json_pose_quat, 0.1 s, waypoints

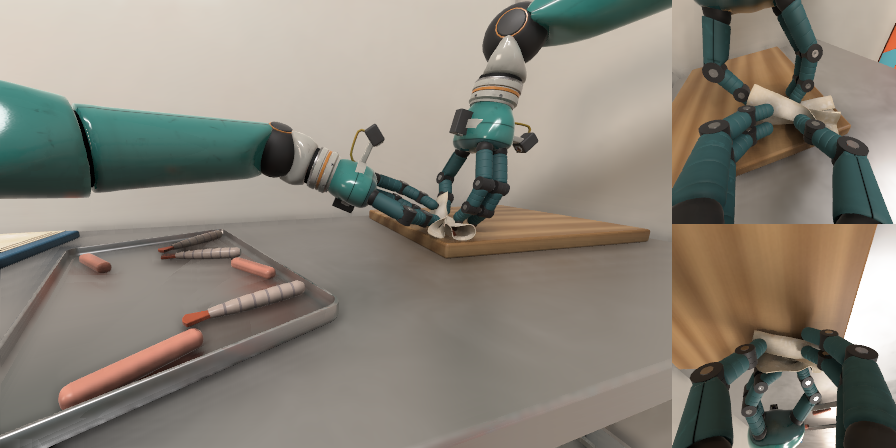R 498 -319 896, 7 22 -97, -99 14 -4, 38, tips 0 -28 146, 12 27 147, -12 27 146. L 502 -271 892, -30 -87 -38, -90 40 -20, 22, tips 0 20 146, 12 -19 146, -12 -20 146. Base. Head -18 12. Camera 183 -29 958, 93 -30 -21, -31 -95 0
{"right": {"position": [0.498, -0.319, 0.896], "rotation": [0.100, -0.655, 0.747, 0.058], "gripper": 0.038, "thumb": [0.000, -0.028, 0.146], "index": [0.012, 0.027, 0.147], "middle": [-0.012, 0.027, 0.146]}, "left": {"position": [0.502, -0.271, 0.892], "rotation": [0.415, 0.407, -0.725, 0.370], "gripper": 0.022, "thumb": [0.000, 0.020, 0.146], "index": [0.012, -0.019, 0.146], "middle": [-0.012, -0.020, 0.146]}, "base": [0.000, 0.000, 0.000], "head": [-0.313, 0.209]}

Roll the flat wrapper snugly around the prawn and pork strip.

{"right": {"position": [0.497, -0.318, 0.894], "rotation": [0.099, -0.655, 0.747, 0.058], "middle": [-0.012, 0.030, 0.148]}, "left": {"position": [0.503, -0.270, 0.892], "rotation": [0.413, 0.410, -0.724, 0.371], "gripper": 0.021, "thumb": [0.000, 0.018, 0.144], "middle": [-0.012, -0.018, 0.145]}}
